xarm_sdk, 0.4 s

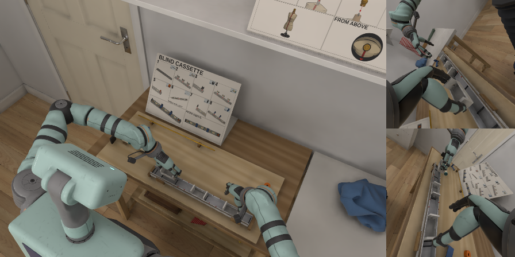R 442 -267 125, 0 0 -100, 53 85 0, 74, tips 13 -4 104, 17 81 107, 3 83 105. L 442 9 102, 16 0 -99, 0 100 0, 55, tips 13 -5 105, 17 -73 105, 3 -73 105. Base. Camera -36 -375 1128, 54 31 -78, 50 -87 0
right.set_servo_cartesian([441.7, -266.8, 125.2, -179.9, -0.1, 147.8])
right.set_gripper_position(776)
right.move_thumb(12.7, -4.4, 104.4)
right.move_index(17.4, 80.8, 106.7)
right.move_middle(3.4, 82.8, 105.1)
left.set_servo_cartesian([442.1, 9.4, 101.6, 179.9, 8.9, 179.9])
left.set_gripper_position(582)
left.move_thumb(13.1, -5.4, 104.9)
left.move_index(17.2, -73.0, 105.5)
left.move_middle(3.1, -73.4, 105.0)
base.move(0.0, 0.0, 0.0)

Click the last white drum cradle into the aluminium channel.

right.set_servo_cartesian([441.7, -266.5, 125.3, -179.9, -0.1, 147.8])
right.set_gripper_position(779)
right.move_thumb(12.6, -4.8, 104.4)
right.move_index(17.6, 84.3, 104.8)
right.move_middle(3.4, 83.0, 105.1)
left.set_servo_cartesian([442.2, 11.0, 100.0, 180.0, 8.9, 180.2])
left.set_gripper_position(426)
left.move_thumb(15.0, -40.1, 97.8)
left.move_index(16.8, -49.5, 102.5)
left.move_middle(3.5, -60.0, 103.0)
base.move(-0.1, 0.0, 0.0)
